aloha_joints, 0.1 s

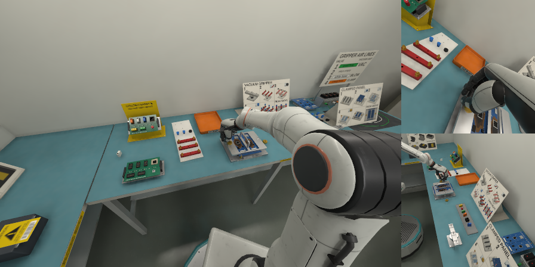R joints -15 13 109 17 28 -43, 631 219 76, 0 0 -100, 85 53 0, 1, tips 25 57 176, 33 79 178, 9 79 178, -14 57 94, -30 56 84. Torso joints 473. Base. Head 18 42. Camera 21 184 667, 70 23 -67, 31 -95 0
[-0.270, 0.220, 1.904, 0.304, 0.488, -0.751, 0.01, 0.025, 0.057, 0.176, 0.033, 0.079, 0.178, 0.009, 0.079, 0.178, -0.014, 0.057, 0.094, -0.030, 0.056, 0.084, 0.473, 0.000, 0.000, 0.000, 0.316, 0.735]

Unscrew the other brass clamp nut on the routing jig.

[-0.282, 0.168, 1.973, 0.315, 0.468, -0.741, 0.04, 0.024, 0.052, 0.178, 0.034, 0.079, 0.179, 0.009, 0.079, 0.178, -0.014, 0.057, 0.093, -0.030, 0.055, 0.084, 0.473, 0.000, 0.000, 0.000, 0.316, 0.735]
